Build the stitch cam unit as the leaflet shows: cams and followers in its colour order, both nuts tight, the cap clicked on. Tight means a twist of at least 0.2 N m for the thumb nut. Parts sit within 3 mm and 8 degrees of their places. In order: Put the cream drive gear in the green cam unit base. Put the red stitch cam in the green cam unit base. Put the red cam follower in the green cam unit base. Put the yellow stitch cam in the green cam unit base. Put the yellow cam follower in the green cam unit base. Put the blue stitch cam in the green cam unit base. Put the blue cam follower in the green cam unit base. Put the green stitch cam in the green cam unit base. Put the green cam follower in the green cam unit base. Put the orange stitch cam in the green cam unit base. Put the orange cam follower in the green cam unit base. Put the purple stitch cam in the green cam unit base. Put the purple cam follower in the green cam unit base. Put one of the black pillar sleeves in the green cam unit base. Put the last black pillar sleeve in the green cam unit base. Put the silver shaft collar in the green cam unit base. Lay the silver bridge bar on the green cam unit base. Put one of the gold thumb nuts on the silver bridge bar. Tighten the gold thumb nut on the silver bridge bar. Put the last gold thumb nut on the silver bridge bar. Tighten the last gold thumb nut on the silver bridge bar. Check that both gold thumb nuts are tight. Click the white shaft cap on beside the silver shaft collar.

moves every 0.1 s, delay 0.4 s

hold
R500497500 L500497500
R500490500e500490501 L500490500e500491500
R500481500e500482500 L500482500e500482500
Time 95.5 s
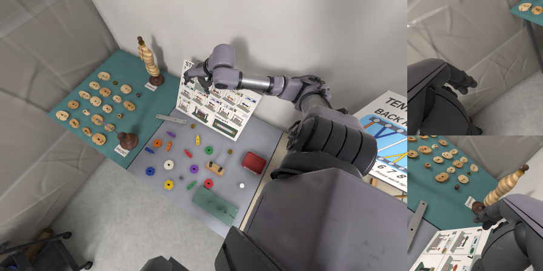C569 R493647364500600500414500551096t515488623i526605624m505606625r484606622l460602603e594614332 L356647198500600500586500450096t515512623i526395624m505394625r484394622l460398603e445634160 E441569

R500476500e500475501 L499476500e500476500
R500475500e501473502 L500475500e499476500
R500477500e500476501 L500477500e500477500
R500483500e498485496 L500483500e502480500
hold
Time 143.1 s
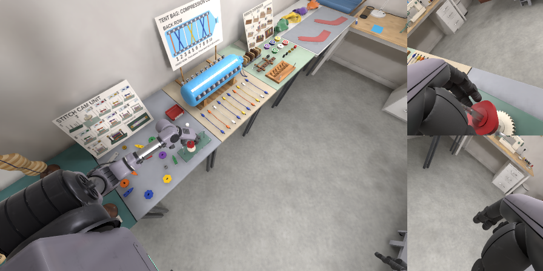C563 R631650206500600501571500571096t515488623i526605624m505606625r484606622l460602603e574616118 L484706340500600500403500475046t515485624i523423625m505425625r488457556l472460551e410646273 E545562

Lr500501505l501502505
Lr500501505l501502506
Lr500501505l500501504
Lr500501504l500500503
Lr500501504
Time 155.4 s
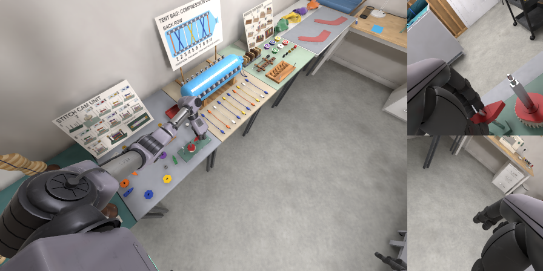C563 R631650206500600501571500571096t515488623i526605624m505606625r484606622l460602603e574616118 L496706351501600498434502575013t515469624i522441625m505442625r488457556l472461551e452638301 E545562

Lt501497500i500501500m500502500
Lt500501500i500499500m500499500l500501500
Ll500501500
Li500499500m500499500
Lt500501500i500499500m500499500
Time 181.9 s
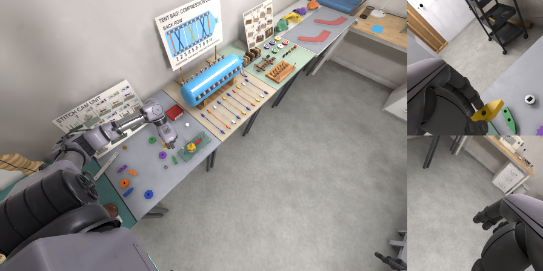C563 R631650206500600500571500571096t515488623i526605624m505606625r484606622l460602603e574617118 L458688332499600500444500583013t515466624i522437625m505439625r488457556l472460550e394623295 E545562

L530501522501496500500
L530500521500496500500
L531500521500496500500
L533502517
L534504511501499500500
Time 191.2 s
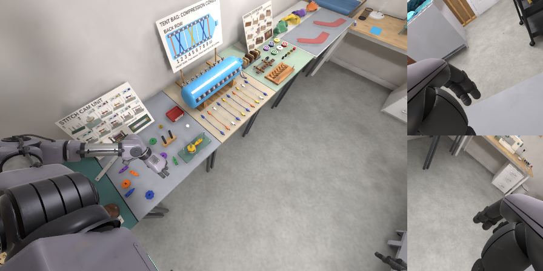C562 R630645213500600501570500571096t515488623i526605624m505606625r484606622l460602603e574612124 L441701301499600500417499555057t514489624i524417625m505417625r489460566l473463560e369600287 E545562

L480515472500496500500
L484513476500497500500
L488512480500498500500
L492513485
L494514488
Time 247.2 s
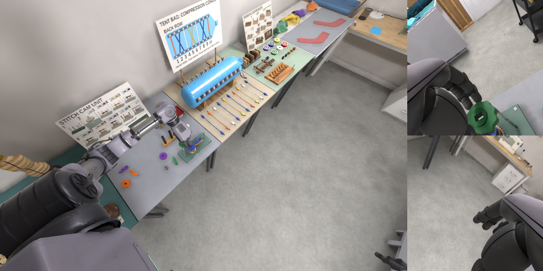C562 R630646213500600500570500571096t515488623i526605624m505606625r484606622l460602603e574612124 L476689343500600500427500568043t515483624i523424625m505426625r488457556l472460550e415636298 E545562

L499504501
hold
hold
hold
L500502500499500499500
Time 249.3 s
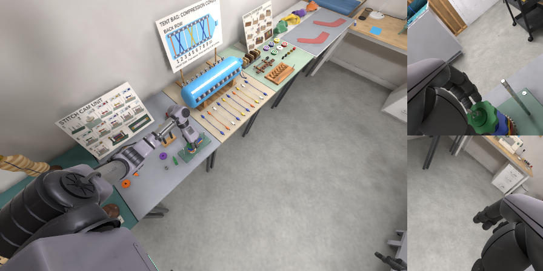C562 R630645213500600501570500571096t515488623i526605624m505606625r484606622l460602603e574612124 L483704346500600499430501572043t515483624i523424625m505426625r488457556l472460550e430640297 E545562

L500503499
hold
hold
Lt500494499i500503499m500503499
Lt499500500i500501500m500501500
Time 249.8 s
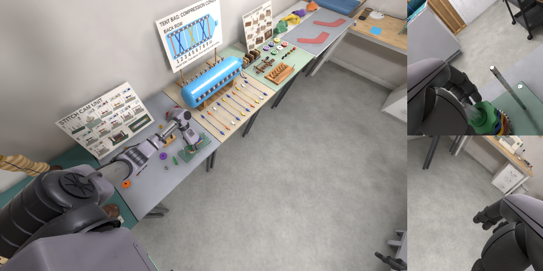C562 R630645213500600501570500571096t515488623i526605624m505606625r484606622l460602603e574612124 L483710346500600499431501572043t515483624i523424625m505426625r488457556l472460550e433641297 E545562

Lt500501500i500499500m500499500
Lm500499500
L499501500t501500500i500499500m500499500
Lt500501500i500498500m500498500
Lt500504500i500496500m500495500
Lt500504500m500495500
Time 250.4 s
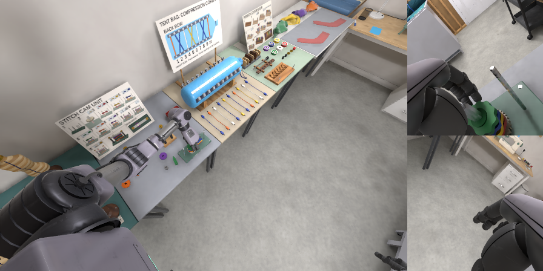C562 R630645213500600501570500571096t515488623i526605624m505606625r484606622l460602603e574612124 L483710346500600499430501572046t514485624i523423625m505425625r488457556l472460550e434641297 E545562

Lt500502500r500501503l500501503
Li500499500r500502506l501502505
Lr500503507l501502506
Lr500502506l500502505
Lr500501504l500501504
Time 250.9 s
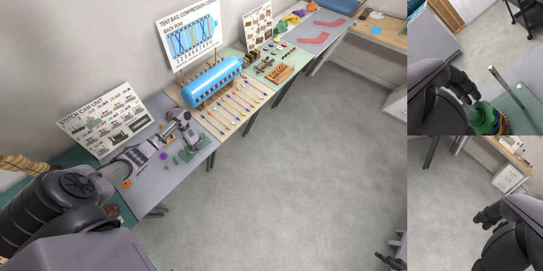C562 R630645213500600501570500571096t515488623i526605624m505606625r484606622l460602603e574612124 L482710346500600499430501572054t515488624i524420625m505419625r488457556l472460550e434641297 E545562

Lr500500503
hold
L500497500
L500491500
L500482500
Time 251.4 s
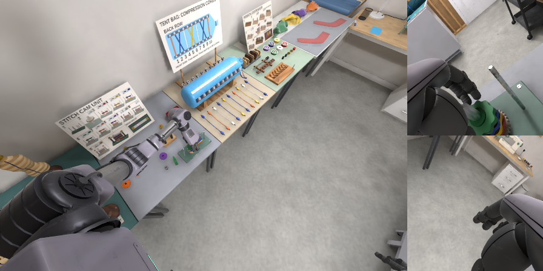C562 R630645213500600501570500571096t515488623i526605624m505606625r484606622l460602603e574612124 L482710346500600499430501572054t515488624i524419625m505419625r489460565l473463559e434641297 E545562

L501474500
L501468500
L501466500
L498467499500498500500t500499500m500501500
L495472497499495500500
L492481495499491500500t501498500i500501500
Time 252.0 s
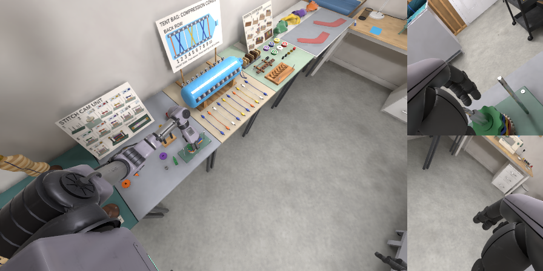C562 R630645213500600501570500571096t515488623i526605624m505606625r484606622l460602603e574612124 L483702346500600500431500572054t515488624i524419625m505419625r489460566l473463559e428640297 E545562

L489491493499487500500t501493500i500503500m500503500r500500499l500500499
L487498491500484500500t500497500r500500501l500500501
L486501489500482500500t500496500r500500499l500500501
L487501489500482500500t499500500m500501500r500500501
L488501489500482500500t500499500i500501500m500501500r500499500
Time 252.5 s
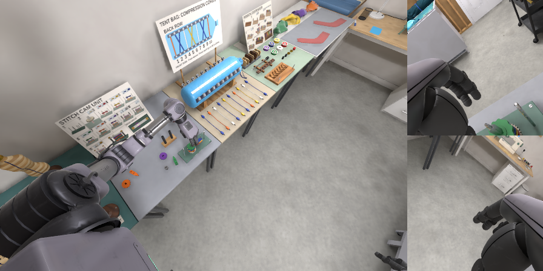C562 R630645213500600501570500571096t515488623i526605624m505606625r484606622l460602603e574612124 L481688344500600499426500567053t515487624i524419625m505419625r489460566l473463559e419637298 E545562

L487501489500482500500t500494499i500504500m500504499r500500499l500500498
L487501488500482499500t500499500i500503500m500502500r500501500l500500499
L487500489500483499500t500499500i500501500r500501500
L487500489500483500500t500496500i500502500m500503500r500500499
L487501490500483500500t500499500i500503500m500503500r500499500l500500501
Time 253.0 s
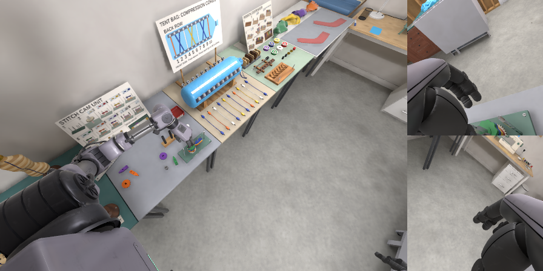C562 R630645213500600501570500571096t515488623i526605624m505606625r484606622l460602603e574612124 L475688339499600499409500542046t515483624i523422625m505422625r489460566l473463560e400630294 E545562

L487501490500483500500t500498500i500502500m500501500
L488501489500483500500t501494499i500504499m500503499r500500499l500500499
L489500489500484500500t500501500i500499500m500500501r500500501l500500501
L490501490501485500500t500498500i500502500m500502500r500501500l500500499
L489501491501486500500t500502501i500499501m500500501r500500501l500500501
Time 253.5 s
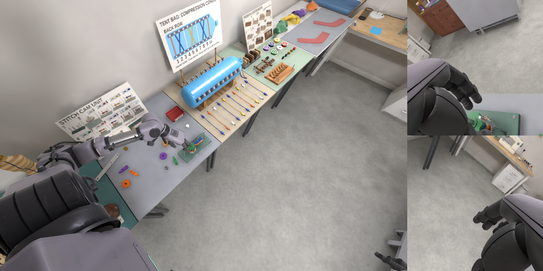C562 R630645213500600501570500571096t515488623i526605624m505606625r484606622l460602603e574612124 L467688333500600499400500509036t515478624i523427625m505427625r489460565l473463559e381616290 E545562

L490503491500485500500m500501500
L491507492500484500500t500496500i500502500m500503500r500500499l500499500
L493513495500483500500t500499500i500502500m500502500r500500501l500499500
L494517497500483500500t500498500i500502500r500500501l500500499
L496521499500486500500t500501500i500502500m500501500r500500501l500501500
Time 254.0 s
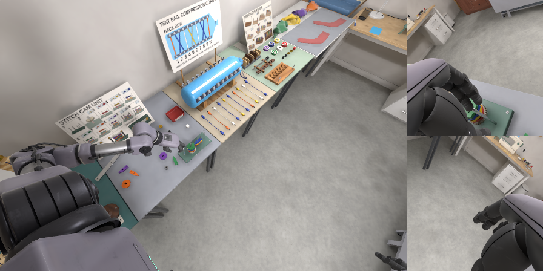C562 R630645213500600501570500571096t515488623i526605624m505606625r484606622l460602603e574612124 L462689328500600500401499484033t515476624i523428625m505428625r489460566l473463559e374610286 E545562

L497526498500491500500
L499530499i500501500
L499532499
L500533499
L500533499
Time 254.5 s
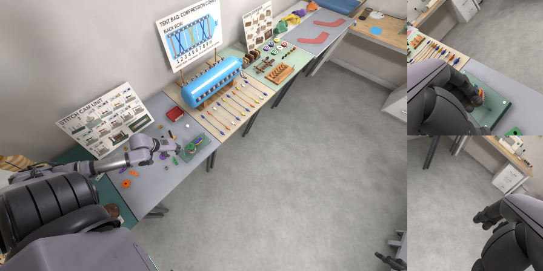C562 R630646213500600501570500571096t515488623i526605624m505606625r484606622l460602603e574612124 L458697326500600499411499455029t515475624i522431625m505431625r489460567l473463559e377622268 E545562

L500529499
L500523500
L500515500
hold
hold
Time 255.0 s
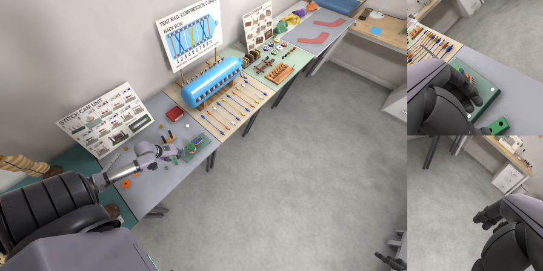C562 R630645213500600500570500571096t515488623i526605624m505606625r484606622l460602603e574612124 L458712325500600499411500454029t515476624i522431625m505431625r489460567l473463559e386632261 E545562

hold
L500500500500499500500
hold
L500502501
L500504501
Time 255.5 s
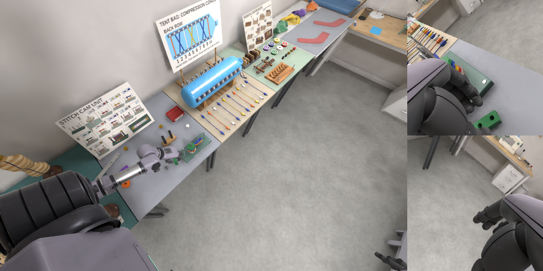C562 R630645213500600501570500571096t515488623i526605624m505606625r484606622l460602603e574612124 L458718325500600499411500454029t515476624i522431625m505431625r489460567l473463559e390636259 E545562

L500506502
L500508501
L500509501
L500510500
L500508501
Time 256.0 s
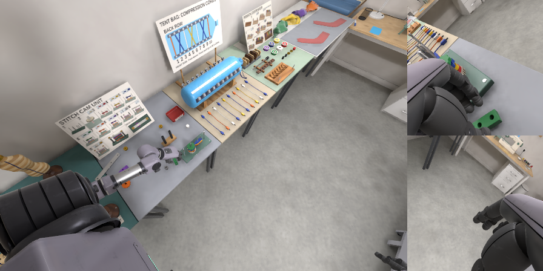C562 R630645213500600501570500571096t515488623i526605624m505606625r484606622l460602603e574612124 L458720326500600499412500453029t515476624i522431625m505431625r489460567l473463559e391636259 E545562

L499505501
L499503501m500499500
L499503500500500501500
L500502500
Lm500497501
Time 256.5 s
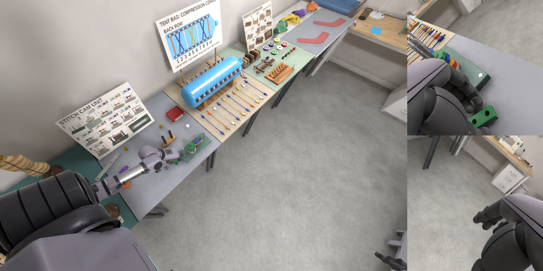C562 R630645213500600501570500571096t515488623i526605624m505606625r484606622l460602603e574612124 L458723326500600499411500453029t515476624i522431625m505433625r489460567l473463559e393638259 E545562

Lt500499500i500502500m500499501
Lt500496500i499506500m500503501
Lt500495500
Li499506500m500504500
Lt500496500i499506500m500505500
Lt500496500i499506500m500505500
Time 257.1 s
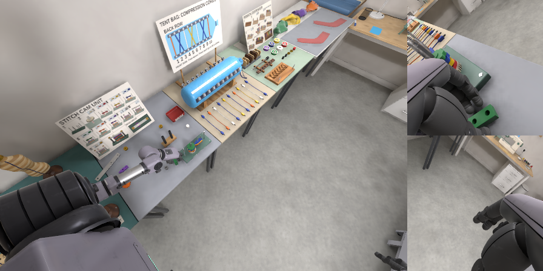C562 R630646213500600501570500571096t515488623i526605624m505606625r484606622l460602603e574612124 L458724326500600500411500454027t515475624i522432626m505434625r489460567l473463559e393638259 E545562

Lt500496500i499507499m500505500
Lt500498499i500503499m500501499r500500499
Lt501493498i500504498m500502498r500500498l500499499
Lt501488496i500505498m500503498r500500497l500500497
Lt501488497m500504498r500500497
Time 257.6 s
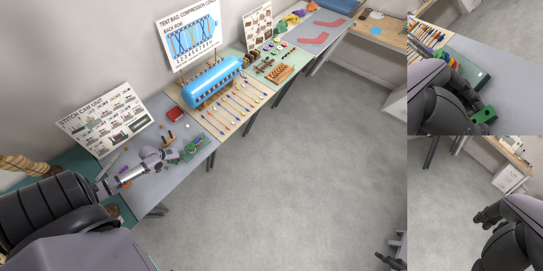C562 R630645213500600501570500571096t515488623i526605624m505606625r484606622l460602603e574612124 L458724326500600499412499453015t515470625i522440626m505440626r489460567l473463559e394638259 E545562

Lt501488497i499507498m500505498r500500497l500500498
Lt501489497r500500497l500500498
Lr500500497l500500498
Lr500500497l500500498
hold
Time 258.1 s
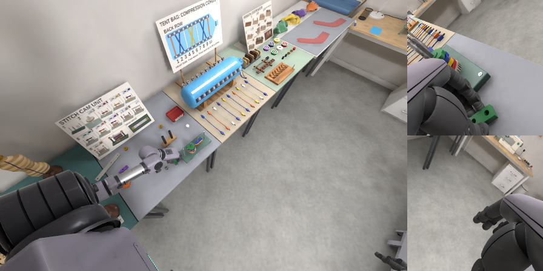C562 R630645213500600501570500571096t515488623i526605624m505606625r484606622l460602603e574612124 L458724326500600499411499453014t515469624i522441626m505440625r489460563l473463556e394638259 E545562

Lr500499497l500499498
hold
hold
Lr500499499l500499499
hold
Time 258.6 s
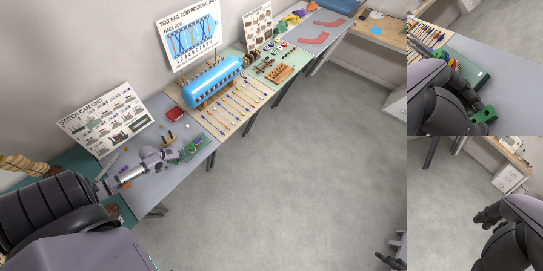C562 R630645213500600501570500571096t515488623i526605624m505606625r484606622l460602603e574612124 L458724326500600499411499453014t515469624i522441626m505440625r489460558l473462554e394638259 E545562

hold
L500496500r500499499l500499499
L499490500
L499484500
L499479499
L500473499
L499467499
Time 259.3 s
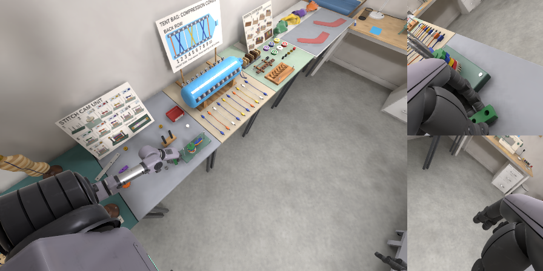C562 R630645213500600501570500571096t515488623i526605624m505606625r484606622l460602603e574612124 L458723326500600499411499453014t515469624i522441626m505440625r488458556l472460551e393638259 E545562

L499465499
L499467499
L500478500
L500492500
hold
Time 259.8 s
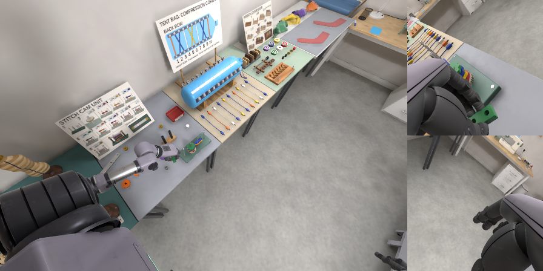C562 R630645213500600501570500571096t515488623i526605624m505606625r484606622l460602603e574612124 L457708326499600499412499453014t515469624i522441626m505440625r488457555l472460551e383630262 E545562

L500500500
hold
L500496500500498500500
L500492499500496500500
L500486499500493500500
L500482499500490500500
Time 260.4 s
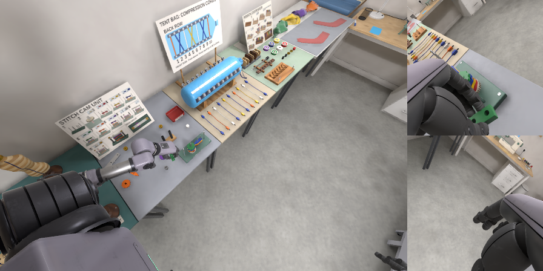C562 R630645213500600501570500571096t515488623i526605624m505606625r484606622l460602603e574612124 L457702326499600499412499453014t515469624i522441626m505440625r488457555l472460551e379625265 E545562

L500478500500488500500
L501479500500487500500
L505483502500486500500
L510489502500483500500
L514495503500483500500
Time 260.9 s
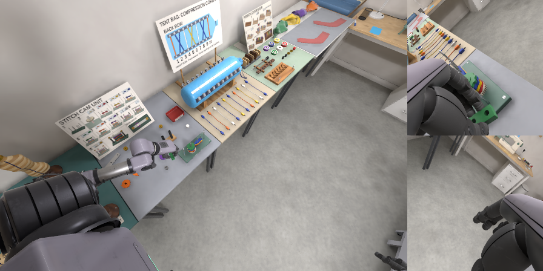C562 R630645213500600501570500571096t515488623i526605624m505606625r484606622l460602603e574612124 L457697325500600499416499445014t515469624i522441626m505440625r488457555l472460551e377623264 E545562

L515497503500483500500
L515497505501484500500
L516497506501484500500
L517496505500483501500
L517496505500482501500
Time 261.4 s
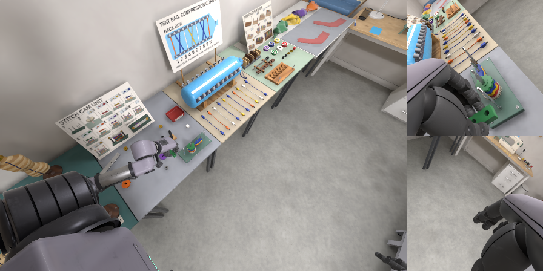C562 R630645213500600501570500571096t515488623i526605624m505606625r484606622l460602603e574612124 L461690326500600499434499425014t515469624i522441626m505440625r488457555l472460551e381628259 E545562

L517497505500482500500
L517498505500482500500
L517497506500482501500
L516498508500481501500
L514499511500481500500
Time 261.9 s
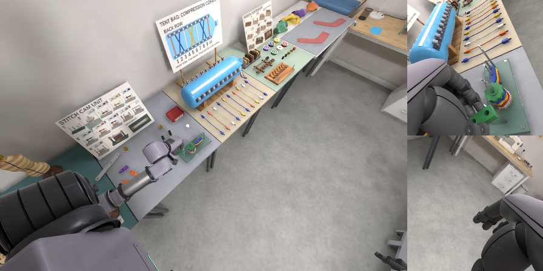C562 R630645213500600501570500571096t515488623i526605624m505606625r484606622l460602603e574612124 L469688329500600499460499409014t515469624i522441626m505440625r488457555l472460551e403644248 E545562

L513500513501481500500
L512499514501482501500
L512499515500482501500
L511499515500482500500
L511500515500481500500t502489497m500504499
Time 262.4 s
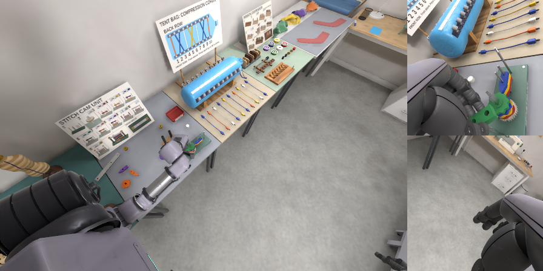C562 R630645213500600500570500571096t515488623i526605624m505606625r484606622l460602603e574612124 L478687333501600499495499400014t515469624i522441626m505440625r488457555l472460551e429652245 E545562

L511501514500481500500
L511501515500481500500
L512500515500482501500
L512500515500482501500
L513500514500482500500
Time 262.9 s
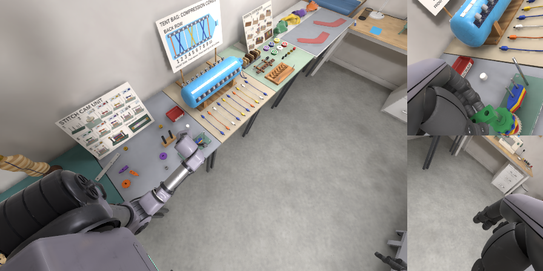C562 R630645213500600500570500571096t515488623i526605624m505606625r484606622l460602603e574612124 L484687341501600499528499404014t515469624i522441626m505440625r488457555l472460551e445653252 E545562

L512501515500482500500
L512503517500484500500
L510506519500488500500
L508510518500491500500
L505513515500494501500
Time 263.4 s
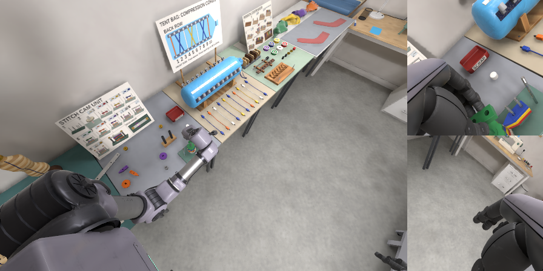C562 R630646213500600501570500571096t515488623i526605624m505606625r484606622l460602603e574612124 L489687347501600499554499416014t515469624i522441626m505440625r488457555l472460551e455652261 E545562

L503515509500496500500
L501516504
L500514500
L500510499
L501505500
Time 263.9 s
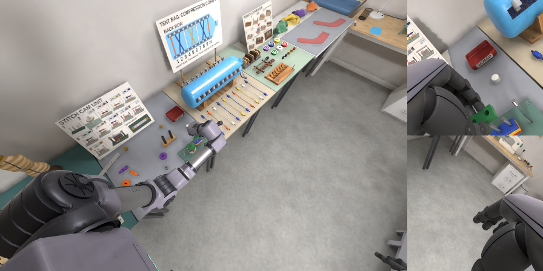C562 R630645213500600501570500571096t515488623i526605624m505606625r484606622l460602603e574612124 L494691356501600499570499429014t515469624i522441626m505440625r488457555l472460551e463648272 E545562

hold
L500500500
hold
hold
L499501500500501501500
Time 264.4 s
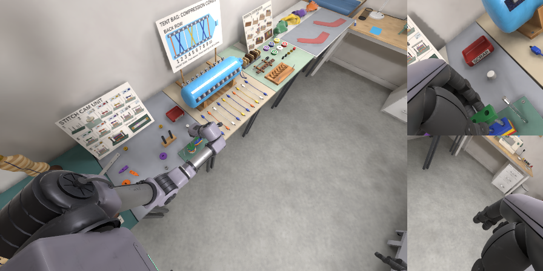C562 R630645213500600501570500571096t515488623i526605624m505606625r484606622l460602603e574612124 L494697357501600500571499430014t515469624i522441626m505440625r488457555l472460551e464648273 E545562

L498502500
L498503500
L498503500500500501500
L499504500
L500505500
L501505500
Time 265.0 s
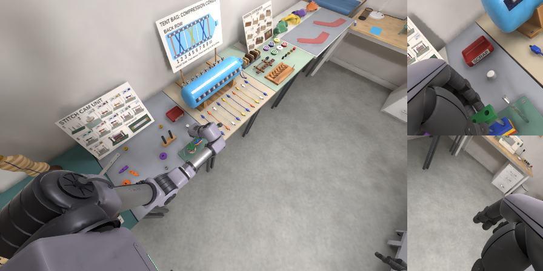C562 R630645213500600501570500571096t515488623i526605624m505606625r484606622l460602603e574612124 L494697357500600500571499429014t515469624i522441626m505440625r488457555l472460551e464648273 E545562

L500506499
L500507499
L500508499
L500509500
L499510500
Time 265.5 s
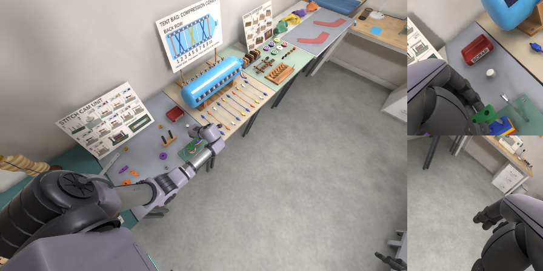C562 R630645213500600501570500571096t515488623i526605624m505606625r484606622l460602603e574612124 L493700357499600500571500429014t515469624i522441626m505440625r488457555l472460551e464648273 E545562

L499511500
L499511500
L499507499
hold
hold
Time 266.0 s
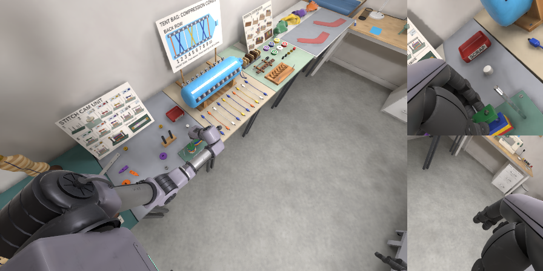C562 R630645213500600501570500571096t515488623i526605624m505606625r484606622l460602603e574612124 L493704357500600500571500429014t516469624i522441626m505441625r488457555l472460551e464648273 E545562

Lt500494499i500503499m500502499
Lt499500500i500501500m500501500
Lt500501500i500499500m500499500
Lm500499500
Lt500501500i500499500m500498500
Li500498500
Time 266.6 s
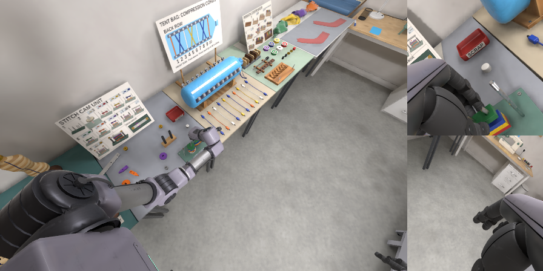C562 R630645213500600501570500571096t515488623i526605624m505606625r484606622l460602603e574612124 L493706357500600500571500429014t516469624i522441626m505440625r488457555l472460551e464648273 E545562

Lt500505500i500495500m500495500r500500501
Lt500505500i501492500m500493500r500502505l500501504
Lr500501505
Lt499500500i500497500r500501505l500501505
Lr500501505l500501504
